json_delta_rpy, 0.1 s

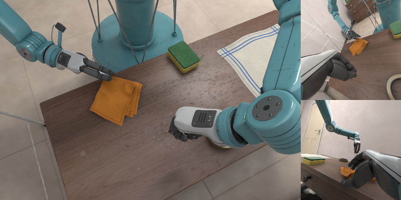R 385 53 535, -27 75 -61, 48 65 59, 45, tips 15 16 125, 21 76 125, 4 76 125. L 527 330 617, 0 1 -100, 3 100 1, 0, tips 15 -41 125, 21 -51 126, 4 -52 125. Camera 711 302 1099, -44 -15 -89, -32 95 0

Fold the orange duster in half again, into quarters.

{"right": {"position": {"x": -1.2, "y": -6.6, "z": 11.2}}, "left": {"position": {"x": -4.8, "y": -15.6, "z": -4.3}, "thumb": {"thumb_x": -0.1, "thumb_y": 3.5, "thumb_z": 0.8}, "index": {"index_x": 0.8, "index_y": -1.2, "index_z": 0.7}}}
